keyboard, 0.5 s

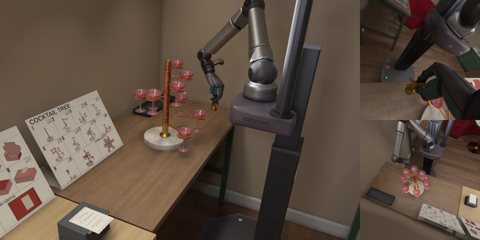R 225 561 1572, 0 100 -1, 55 0 -83, 0, tips 15 38 123, 21 52 124, 7 51 124, -10 43 56, -22 41 51. Base. Camera 775, 2 41 91, 100 -6 0

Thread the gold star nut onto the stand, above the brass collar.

> a24 r84 w17 e17 thumb -1 0 1 index 0 -1 0 middle 0 1 2
